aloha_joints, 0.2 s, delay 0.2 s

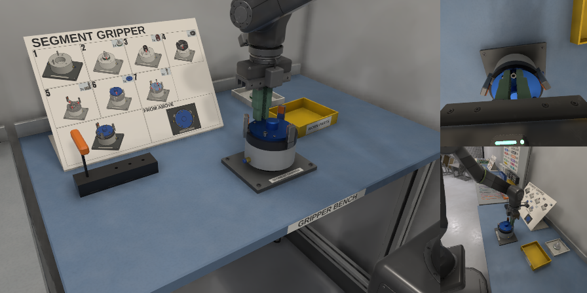R joints -21 30 90 0 60 24, 513 106 117, 0 0 -100, -5 -100 0, 9. Torso joints 438. Base. Camera -38 579 459, 72 -48 -51, -55 -84 1
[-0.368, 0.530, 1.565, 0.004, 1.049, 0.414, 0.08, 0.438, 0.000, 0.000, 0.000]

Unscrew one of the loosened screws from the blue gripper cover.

[-0.370, 0.528, 1.563, 0.002, 1.049, -0.458, 0.00, 0.438, 0.000, 0.000, 0.000]
